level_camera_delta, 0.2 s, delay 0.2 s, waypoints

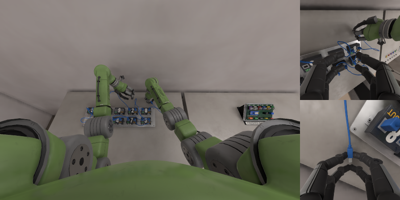R 2 801 452, -5 100 3, -82 -2 -57, 6, tips 18 -10 145, 18 12 146, -18 4 145, -18 -5 145. L -147 636 393, 47 88 -8, 86 -47 -18, 27, tips 19 22 146, 18 -21 147, -18 -21 146, -18 21 147. Base. Head 0 60. Camera 839, 0 87 49, 100 0 0

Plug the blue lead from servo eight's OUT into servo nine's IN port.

R510475505497540522494t500528482i500459471m500462470r500538470 L500500500500500500499t500499500i500500500m500501500 B500500500 E499500
